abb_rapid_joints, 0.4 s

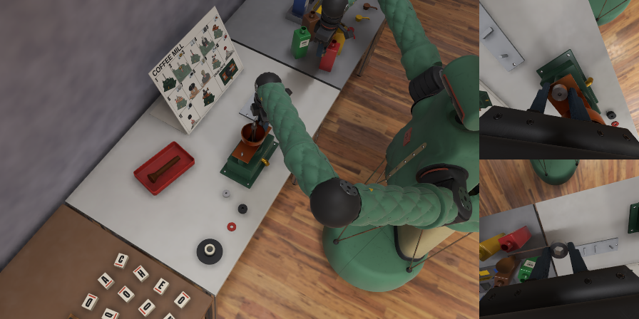R joints 116 67 -84 130 -62 106 -91, 509 -303 242, 0 0 -100, 38 93 0, 34. L joints 127 26 -117 108 120 -73 93, 687 1 141, 0 0 -100, -39 92 0, 36. Torso joints 480. Camera 690 897 1384, 4 -51 -86, -99 -15 4
T_ROB_R: MoveAbsJ [116.5,67.2,-83.9,130.2,-62.1,105.8,-90.5], vmax, fine, tool0;
T_ROB_R: g_MoveTo 33.5;
T_ROB_L: MoveAbsJ [127.5,25.5,-117.0,107.9,119.7,-72.9,92.9], vmax, fine, tool0;
T_ROB_L: g_MoveTo 36.1;
Set_torso [479.8];

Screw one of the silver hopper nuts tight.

T_ROB_R: MoveAbsJ [116.4,67.2,-83.9,130.2,-62.2,105.8,-90.6], vmax, fine, tool0;
T_ROB_R: g_MoveTo 0.4;
T_ROB_L: MoveAbsJ [127.9,25.3,-117.5,107.9,120.1,-72.7,95.1], vmax, fine, tool0;
